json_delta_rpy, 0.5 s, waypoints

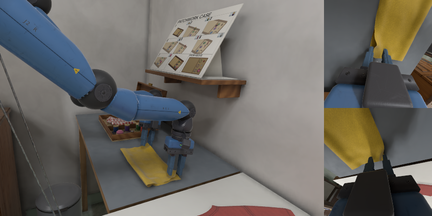R 572 14 30, -11 -9 -99, 99 8 -11, 28. L 500 257 30, -17 -28 -94, -89 -38 27, 28. Base. Camera 376 -598 420, 21 95 -24, 98 -20 6

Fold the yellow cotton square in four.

{"right": {"position": {"x": 19.2, "y": -10.9, "z": 18.7}, "rotation": {"roll": 1.9, "pitch": -2.5, "yaw": -4.4}}, "left": {"position": {"x": 17.3, "y": -7.7, "z": 16.7}, "rotation": {"roll": 1.4, "pitch": -1.4, "yaw": 4.4}}}
